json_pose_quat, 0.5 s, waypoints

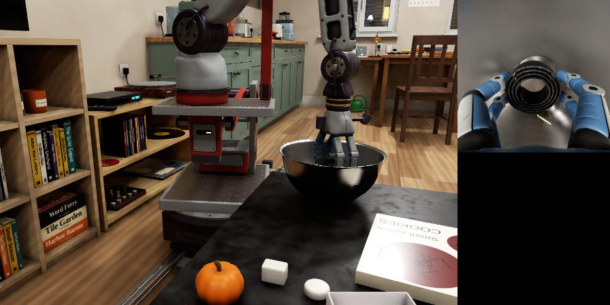R 504 377 530, 0 1 -100, 94 34 0, 71, tips 19 -44 146, 18 43 146, -18 44 146, -18 -44 146. Base. Camera 1446 229 827, -95 -13 -27, -13 99 0
{"arm": {"position": [0.504, 0.377, 0.530], "rotation": [0.002, -0.572, -0.820, -0.002], "gripper": 0.071, "thumb": [0.019, -0.044, 0.146], "index": [0.018, 0.043, 0.146], "middle": [-0.018, 0.044, 0.146], "ring": [-0.018, -0.044, 0.146]}, "base": [0.000, 0.000, 0.000]}

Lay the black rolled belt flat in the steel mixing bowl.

{"arm": {"position": [0.503, 0.378, 0.515], "rotation": [0.003, -0.573, -0.820, -0.001], "gripper": 0.056, "thumb": [0.018, -0.007, 0.136], "index": [0.020, -0.010, 0.126], "middle": [-0.016, -0.009, 0.127], "ring": [-0.016, 0.009, 0.126]}}
